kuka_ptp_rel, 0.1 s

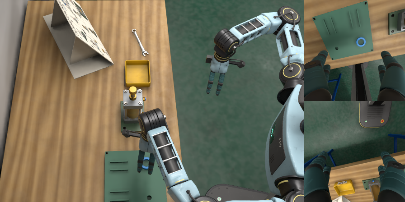R joints 54 86 -42 135 -83 100 139, 331 -300 187, 0 0 -100, 0 100 0, 112, tips 19 -66 131, 19 66 131, -19 66 131, -19 -66 131. L joints 93 22 -84 78 -88 98 -33, 523 78 194, 0 0 -100, 0 -100 0, 112, tips 19 66 131, 19 -66 131, -19 -66 131, -19 66 131. Torso joints 745. Base. Camera 458 665 1447, 6 -54 -84, -98 -19 5

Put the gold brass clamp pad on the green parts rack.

R: PTP_REL {A1 -0.01, A2 -0.07, A3 -0.01, A4 -0.14, A5 -0.07, A6 0.04, A7 -0.09}
SET_base({forward 7.3, left -13.8, turn_left 0.76})
